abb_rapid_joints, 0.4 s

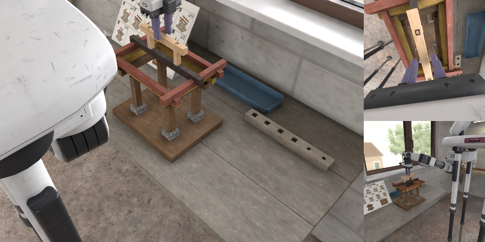R joints -84 109 84 104 70 91 68, 659 230 364, 0 0 -100, 100 1 0, 32. Torso joints 685. Base. Camera 74 -469 925, 48 51 -72, 72 -69 -1
MoveAbsJ [-83.7,109.5,83.9,104.3,69.6,90.8,67.5], vmax, fine, tool0;
g_MoveTo 31.7;
Set_torso [685.5];
Set_base [0.0,0.0,0.0];

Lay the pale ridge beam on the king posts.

MoveAbsJ [-90.7,111.2,73.1,107.6,64.5,98.4,67.2], vmax, fine, tool0;
Set_base [0.2,0.0,0.0];
